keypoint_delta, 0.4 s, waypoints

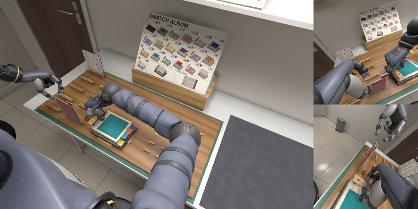R -253 658 480, -3 100 -6, -87 0 48, 9, tips 18 29 108, 18 61 108, 6 45 62, -11 42 56, -22 42 51. L -406 545 517, 34 93 -16, -48 3 -88, 26, tips 15 -27 124, 24 -67 126, 7 -67 125, -10 -40 66, -21 -39 60. Base. Camera 748, 3 76 65, 100 -3 0

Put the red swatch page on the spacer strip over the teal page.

R501503500492501505508501496t500506497i501491496m500500500r500500500l501499501 L500500500498500496502500504t500500500i500500500r500500500l500500500 B500500500
